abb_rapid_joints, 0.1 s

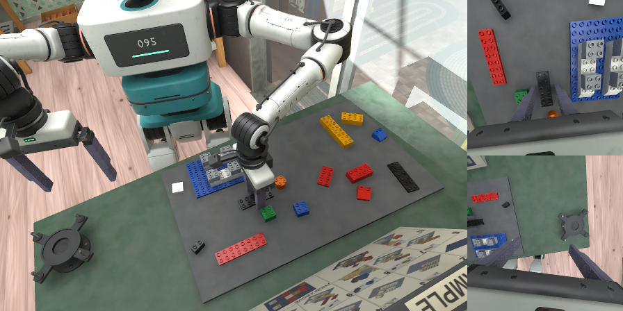R joints 121 29 -103 82 -64 96 -129, 495 -154 237, 0 0 -100, 0 -100 0, 128. L joints 95 44 -102 98 93 -81 -20, 478 216 22, 0 0 -100, -96 -28 0, 48. Torso joints 348. Base. Camera 895 177 718, -64 0 -77, 13 99 -10
T_ROB_R: MoveAbsJ [120.7,29.0,-102.9,81.5,-64.0,96.5,-128.9], vmax, fine, tool0;
T_ROB_R: g_MoveTo 128.0;
T_ROB_L: MoveAbsJ [94.9,44.1,-102.4,98.0,92.5,-80.6,-20.2], vmax, fine, tool0;
T_ROB_L: g_MoveTo 47.7;
Set_torso [348.5];
Set_base [0.0,0.0,0.0];

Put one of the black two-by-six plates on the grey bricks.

T_ROB_L: g_MoveTo 7.7;
Set_base [-0.1,0.0,0.0];
